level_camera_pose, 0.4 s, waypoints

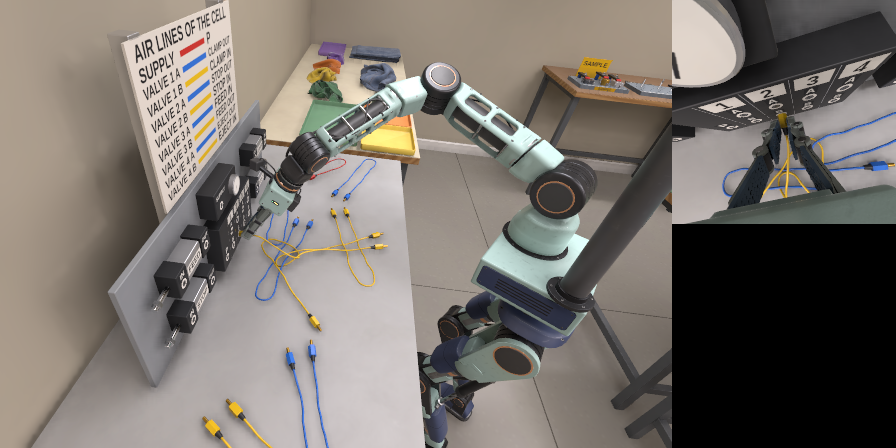R -170 612 721, -52 85 5, 10 0 99, 13. Base. Camera 692, 5 62 78, 100 -8 0
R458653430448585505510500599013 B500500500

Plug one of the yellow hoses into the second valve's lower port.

R455653431446584506510500599000
